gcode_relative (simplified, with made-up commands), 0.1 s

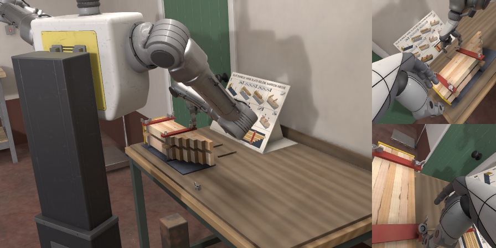R 605 39 159, 0 0 -100, 85 53 0, 46, tips 12 9 133, 16 96 135, 7 47 80, -11 44 71. L 521 338 315, -7 -7 -100, -66 75 0, 40, tips 14 -23 135, 24 -79 136, 6 -79 135, -11 -79 132. Base. Camera -868 -929 716, 79 54 -31, 54 -84 -8

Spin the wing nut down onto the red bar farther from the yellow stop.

T1 G91 G1 X-1.1 Y11.1 Z-0.3 A0.0 B0.0 C0.0 S47.5
T2 G91 G1 X-0.3 Y0.2 Z0.0 A0.0 B0.0 C0.0 S40.3
